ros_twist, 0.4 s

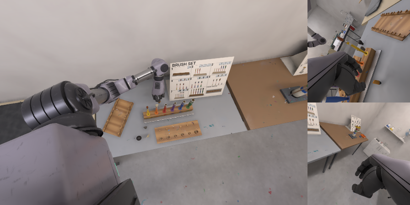R 440 -311 1120, 0 1 -100, 100 0 0, 24, tips 15 27 124, 22 66 125, 5 66 125, -11 40 66, -27 38 60. L 374 359 899, 21 -22 -95, 69 72 -2, 27, tips 15 -26 124, 22 -68 126, 5 -68 125, -11 -40 66, -27 -38 59. Base. Head 64 68. Camera 185 51 1684, 16 34 -93, 90 -44 0

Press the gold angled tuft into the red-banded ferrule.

right_twist: {linear: {x: 0.000, y: 0.000, z: 0.000}, angular: {x: 0.00, y: 0.00, z: 0.00}}
right_gripper: {position: 0.024}
right_thumb: {thumb_x: 0.000, thumb_y: 0.000, thumb_z: 0.000}
right_index: {index_x: 0.000, index_y: 0.000, index_z: 0.000}
right_middle: {middle_x: 0.000, middle_y: 0.000, middle_z: 0.000}
right_ring: {ring_x: 0.000, ring_y: 0.000, ring_z: 0.000}
right_little: {little_x: 0.000, little_y: 0.000, little_z: 0.000}
left_twist: {linear: {x: 0.004, y: 0.001, z: -0.081}, angular: {x: -0.03, y: -0.04, z: -0.11}}
left_gripper: {position: 0.027}
left_thumb: {thumb_x: 0.000, thumb_y: 0.000, thumb_z: 0.000}
left_index: {index_x: 0.000, index_y: 0.000, index_z: 0.000}
left_middle: {middle_x: 0.000, middle_y: 0.000, middle_z: 0.000}
left_ring: {ring_x: 0.000, ring_y: 0.000, ring_z: 0.000}
left_little: {little_x: 0.000, little_y: 0.000, little_z: 0.000}
cmd_vel: {linear: {x: 0.000, y: 0.000}, angular: {z: 0.000}}
head: {pan: 0.00, tilt: 0.00}
